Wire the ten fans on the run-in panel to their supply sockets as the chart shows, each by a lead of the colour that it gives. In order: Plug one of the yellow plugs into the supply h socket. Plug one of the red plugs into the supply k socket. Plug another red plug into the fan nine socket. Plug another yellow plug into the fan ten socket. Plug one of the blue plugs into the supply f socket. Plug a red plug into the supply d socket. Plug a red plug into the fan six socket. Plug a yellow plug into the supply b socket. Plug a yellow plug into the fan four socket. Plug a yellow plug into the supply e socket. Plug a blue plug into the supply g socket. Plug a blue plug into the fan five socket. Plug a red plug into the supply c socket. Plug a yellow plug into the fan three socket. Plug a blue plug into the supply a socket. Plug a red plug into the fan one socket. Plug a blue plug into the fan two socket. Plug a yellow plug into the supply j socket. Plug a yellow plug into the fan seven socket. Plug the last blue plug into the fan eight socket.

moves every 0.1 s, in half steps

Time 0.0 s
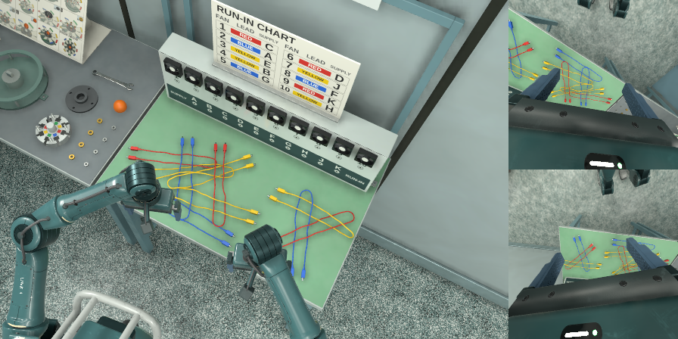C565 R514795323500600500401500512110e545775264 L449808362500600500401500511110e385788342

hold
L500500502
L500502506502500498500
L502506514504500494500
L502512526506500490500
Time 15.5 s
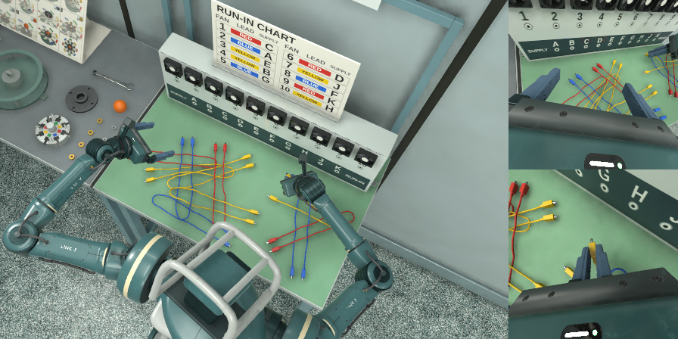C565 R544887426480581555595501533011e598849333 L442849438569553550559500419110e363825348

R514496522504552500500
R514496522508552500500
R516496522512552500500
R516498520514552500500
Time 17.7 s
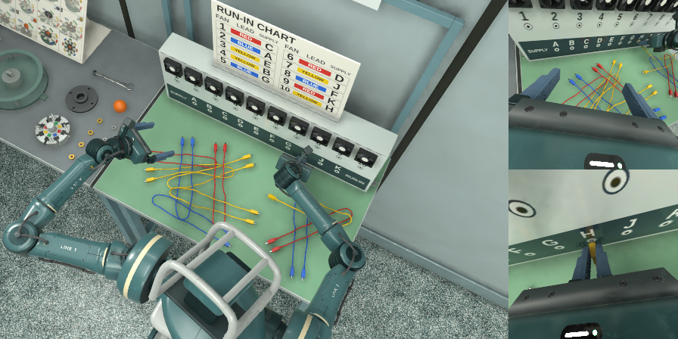C565 R555888443531572562589501454011e580851347 L442849438569553550559500419110e363825348

R508498516
R508500516
R508500514
R506500510
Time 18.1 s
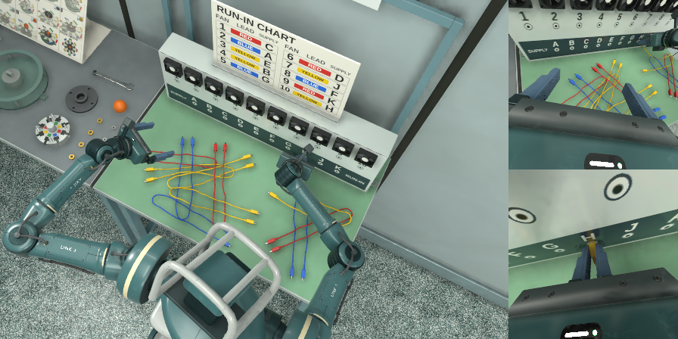C565 R556888445531572562589501454011e579851348 L442849438569553550559500419110e363825348

R502500504
R500498498
hold
R500498498
hold
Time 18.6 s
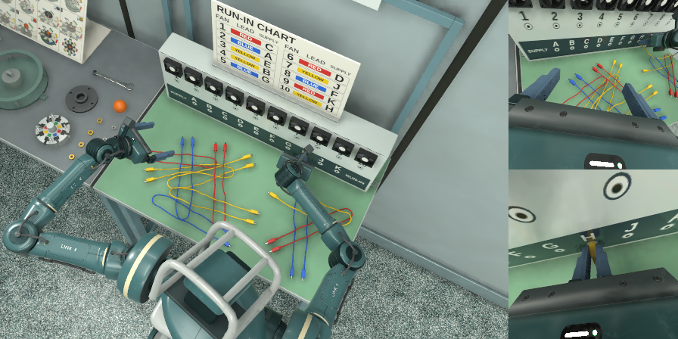C565 R556888445531571563589501455011e580851347 L442849438569553550559500419110e363825348

hold
R500498498500500500514
R500498498500500500513
hold
hold
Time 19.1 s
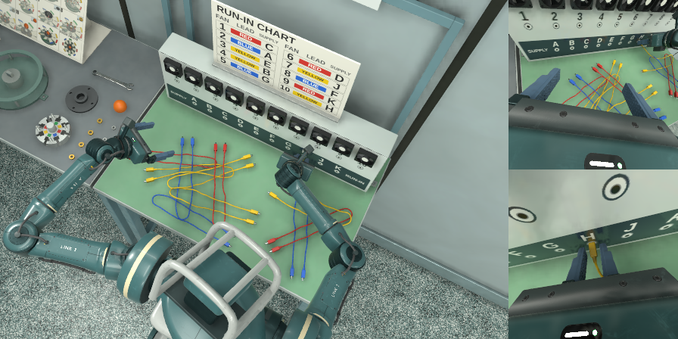C565 R556887444531571563589501455024e580851347 L442849438569553550559500419110e363825348

R498496496
R494486486
R488474474500490500500
R482466462498474500500
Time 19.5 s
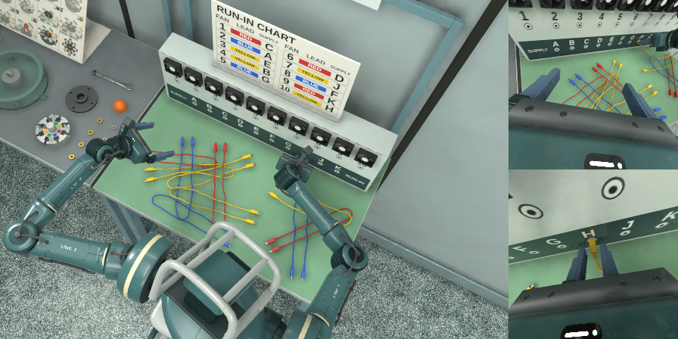C565 R554885441529571564590501457024e583851346 L442849438569553550559500419110e363825348

R478466456494460502500
R478474458492452502500e554482462
R480482462490446502500e548480464
R482486462486444502500
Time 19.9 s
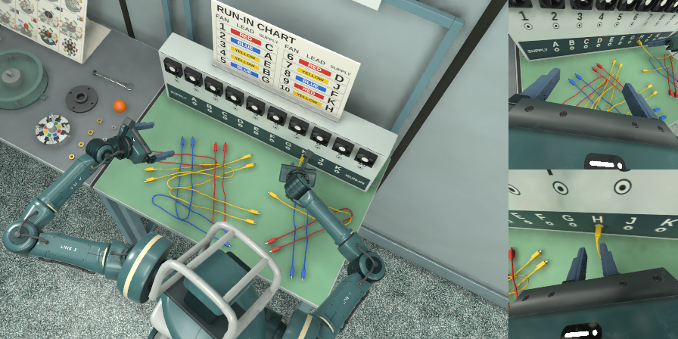C565 R550879432507575566599500490024e594847338 L442849438569553550559500419110e363825348

R482488460486444500500
R484490458488444500500
R484492456488446498500
R486492456490446498500
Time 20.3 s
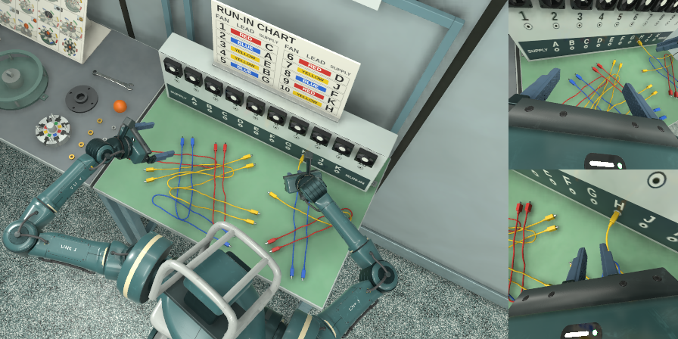C565 R546877423482581556595500530024e600844332 L442849438569553550559500419110e363825348

R486494454492444498500
R488496452494444496500
R490496450496444498500
R490496452498444500500
